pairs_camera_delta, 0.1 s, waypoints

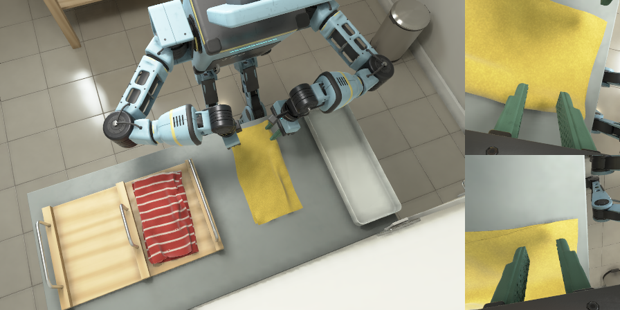R -1 -58 1245, 15 23 96, -35 -89 27, 32. L 138 -81 1244, -38 44 81, -35 -88 31, 33. Base. Camera 1205, 4 -35 -94

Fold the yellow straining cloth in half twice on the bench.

R: position x=+10 y=+38 z=-14 rotation rx=-0.6 ry=-0.1 rz=+0.1 grip=+4 | L: position x=+20 y=+28 z=-10 rotation rx=+0.1 ry=+0.4 rz=-0.2 grip=+4 | base forward=+0 left=+0 turn_left=+0.0
